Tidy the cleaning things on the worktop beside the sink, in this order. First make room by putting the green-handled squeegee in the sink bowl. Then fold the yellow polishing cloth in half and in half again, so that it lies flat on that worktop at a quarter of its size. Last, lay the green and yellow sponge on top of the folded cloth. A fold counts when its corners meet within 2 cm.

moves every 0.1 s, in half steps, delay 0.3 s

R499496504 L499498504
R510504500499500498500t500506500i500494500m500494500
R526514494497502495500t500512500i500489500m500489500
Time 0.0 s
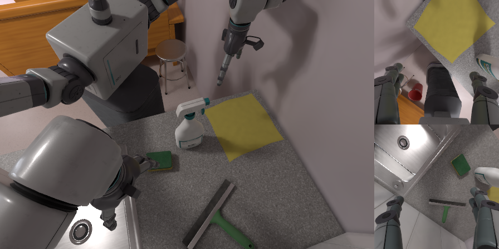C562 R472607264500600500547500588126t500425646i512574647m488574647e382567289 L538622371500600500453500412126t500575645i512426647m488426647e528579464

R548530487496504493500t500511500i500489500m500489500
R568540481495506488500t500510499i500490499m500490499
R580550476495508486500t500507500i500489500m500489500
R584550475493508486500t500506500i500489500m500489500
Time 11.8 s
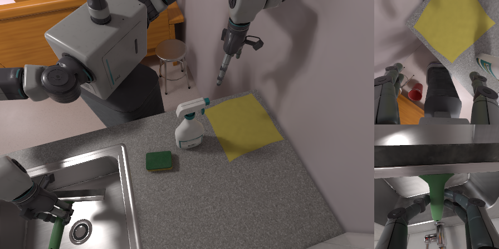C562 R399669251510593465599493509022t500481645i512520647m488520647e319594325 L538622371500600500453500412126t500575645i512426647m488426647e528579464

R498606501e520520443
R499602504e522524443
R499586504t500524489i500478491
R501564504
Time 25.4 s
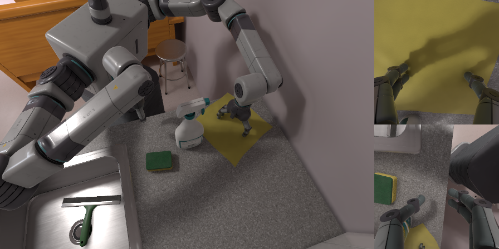C562 R458646339496600502461497592044t500469646i512530647m488530647e398604269 L548670338500600500569500428109t500563645i512437646m488437646e528598430

Re487466511
hold
hold
Li500500501
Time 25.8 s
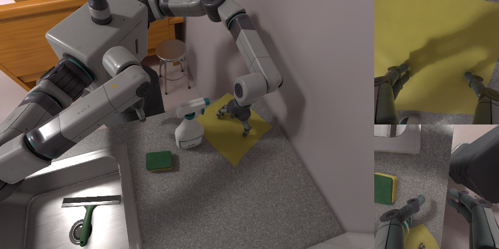C562 R458646338496600502461497592044t500469646i512530647m488530647e394597271 L548670338500600500569500428110t500564645i512437646m488437646e528598430

hold
Lm500501500
L499494504500500500500
L499484504
L499470504499500498500
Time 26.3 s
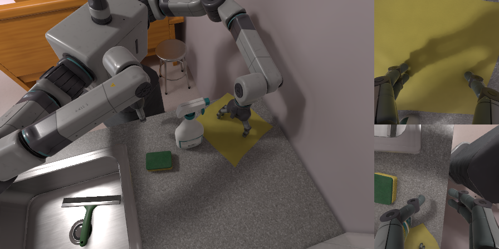C562 R458646338496600502461497592044t500469646i512530647m488530647e393594272 L548670338500600500569500428110t500564646i512437647m488437647e528598430

L503458507m500499500
L507456512i500500499
L508468510
hold
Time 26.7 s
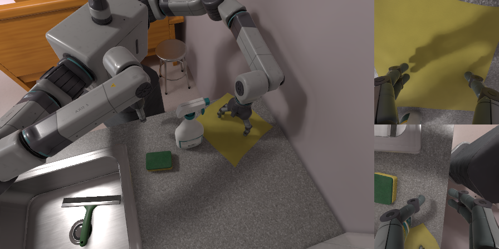C562 R458646338497600502461497592044t500469646i512530647m488530647e393594272 L548665339500600500569500428110t500564646i512437647m488438647e528596431

hold
hold
R520498513500496500500t500501500m500499500 L513486515t500497500i500503500m500502500
R543498527498492500500i500499500 L528474527t500491500i500509500m500507500
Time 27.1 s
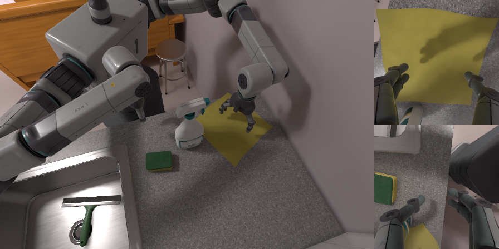C562 R458646338496600502461497592044t500469646i512530647m488530647e393594272 L550662340500600500569499428110t500564646i512437646m488437647e528595432

R572498542499488498500 L543470537t500488500i500513500m500511500
R590498552499488498500 L543474537t500490500i500513500m500511500
R600500557499486498500e612462541 L538478532t500494500i500513500m500511500
R600500557499484498500 L527482525t500496500i500513500m500511500
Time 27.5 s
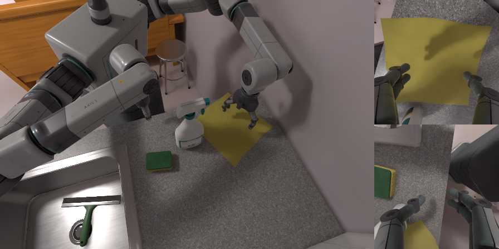C562 R466646343497600502456497590043t500469646i512530647m488529647e403590274 L555658344500600500569499428096t500557646i512445646m488443647e529594435

R599498552499484496500 L513490515t500495500i500512500m500511500
R601498549501486496500 Lt500493500i500512500m500511500
R604500537501486496500 Lt500492500i500511500m500512500
R609502526499484496500 Lt500491500i500505500m500512500
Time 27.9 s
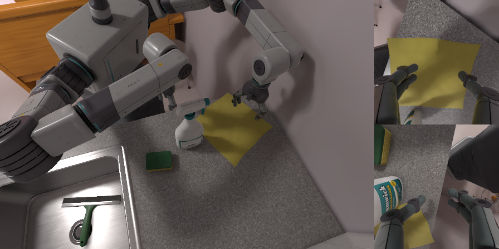C562 R484646352497600500448498586043t500469646i512529647m488529647e421584281 L561655348500600500569500428078t500551646i512458646m488454647e530593438

R611502508499484496500e569506547 Lt500491500i500505500m500505500
R610502487499486496500 L498496501t500489500m500505500
R601504462499488498500 Lt500498500
R595506445499490498500 Lt500490498i500509498m500511498
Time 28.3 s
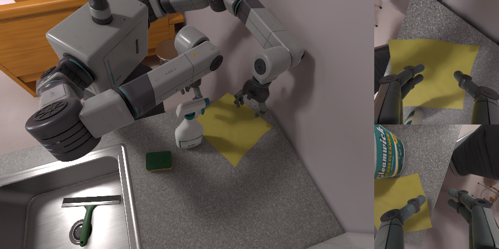C562 R510647359499600500438499579043t500469646i512529647m488529647e443584294 L561655348500600500569499428055t500540646i512469646m488468647e530593438

R586510426499490496500 Lt500496500i500501500m500501500
R570516414499492496500 Lt500493499i500504500m500504499
R547522406 Lt500499500i500496501m500496500
R529524402
